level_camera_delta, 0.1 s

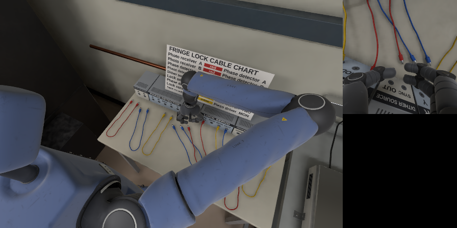R 50 925 543, 1 100 2, -99 0 11, 16, tips 0 -20 159, 15 19 160, -15 19 160. Base. Camera 1001, -6 84 54, 100 7 0

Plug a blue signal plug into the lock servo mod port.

R472500504499482500501t500499500i500500500m500500500
